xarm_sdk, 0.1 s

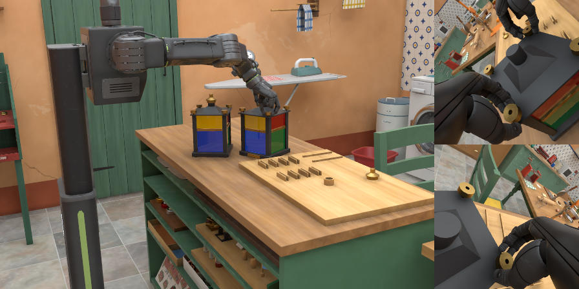R 624 29 191, 0 0 -100, 81 -58 0, 23, tips 10 21 104, 20 56 105, 5 56 105, -8 34 50, -18 33 45. L 674 198 191, 0 1 -100, -41 91 1, 22, tips 13 -22 104, 20 -57 105, 5 -56 105, -8 -33 49, -18 -33 45. Base. Camera -190 -1626 572, 33 91 -26, 94 -35 -3
right.set_servo_cartesian([623.6, 28.7, 191.0, -179.7, -0.1, 54.5])
right.set_gripper_position(238)
right.move_thumb(9.7, 21.1, 104.4)
right.move_index(19.8, 56.5, 104.9)
right.move_middle(5.0, 56.1, 104.6)
right.move_ring(-8.3, 33.7, 50.4)
right.move_little(-18.1, 33.3, 45.5)
left.set_servo_cartesian([674.1, 198.0, 191.2, 179.6, -0.1, -155.5])
left.set_gripper_position(232)
left.move_thumb(12.8, -22.1, 104.5)
left.move_index(20.3, -57.1, 105.3)
left.move_middle(4.9, -56.4, 104.9)
left.move_ring(-8.0, -33.4, 49.3)
left.move_little(-18.1, -33.2, 44.8)
base.move(0.0, 0.0, 0.0)

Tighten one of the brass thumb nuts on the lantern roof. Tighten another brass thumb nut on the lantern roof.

right.set_servo_cartesian([622.6, 28.1, 192.9, -180.2, 0.1, 72.9])
right.set_gripper_position(292)
right.move_thumb(10.7, 18.3, 104.5)
right.move_index(19.7, 58.4, 104.9)
right.move_middle(5.0, 58.0, 104.6)
right.move_ring(-8.3, 34.2, 50.1)
right.move_little(-17.4, 33.2, 44.8)
left.set_servo_cartesian([672.8, 196.9, 191.4, 179.6, 0.2, -137.1])
left.set_gripper_position(282)
left.move_thumb(12.7, -19.9, 104.4)
left.move_index(20.3, -58.4, 105.3)
left.move_middle(4.9, -58.9, 104.8)
left.move_ring(-8.1, -34.2, 48.5)
left.move_little(-17.8, -33.7, 44.8)
base.move(0.1, 0.1, 0.0)
